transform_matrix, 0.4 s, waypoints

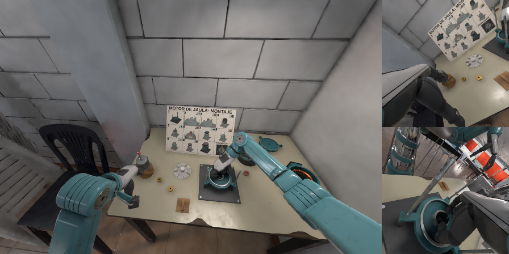R 478 -160 832, 0 0 -100, -32 95 0, 14, tips 17 27 106, 17 66 108, 6 45 64. L 364 190 965, 0 0 -100, -100 0 0, 96, tips 15 12 123, 21 -106 124, 4 -106 125. Base. Camera 135 -3 1431, 77 -3 -63, -4 -100 0
right matrix: -0.948 -0.318 -0.004 0.478 -0.318 0.948 0.001 -0.160 0.004 0.002 -1.000 0.832; gripper: 0.014; thumb: 0.017 0.027 0.106; index: 0.017 0.066 0.108; middle: 0.006 0.045 0.064
left matrix: 0.000 -1.000 -0.001 0.364 -1.000 0.000 0.000 0.190 0.000 0.001 -1.000 0.965; gripper: 0.096; thumb: 0.015 0.012 0.123; index: 0.021 -0.106 0.124; middle: 0.004 -0.106 0.125
base: 0.000 0.000 0.000

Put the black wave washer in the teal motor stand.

right matrix: -0.951 -0.308 -0.004 0.478 -0.308 0.951 -0.002 -0.160 0.004 -0.001 -1.000 0.832; gripper: 0.013; thumb: 0.018 0.026 0.106
